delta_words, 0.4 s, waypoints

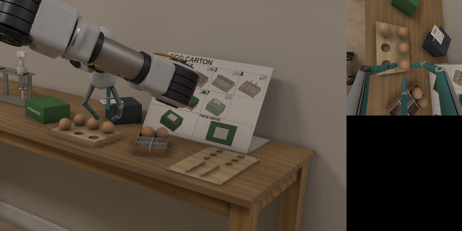R -197 459 1609, 1 87 50, 89 -23 38, 47, tips 0 -30 199, 26 15 199, -26 15 200. Base. Camera 553, 1 27 96, 100 -5 0

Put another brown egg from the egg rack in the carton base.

R right 1 down 48 away 27 tipleft 1t500500500i501500501m500500500 B500500500
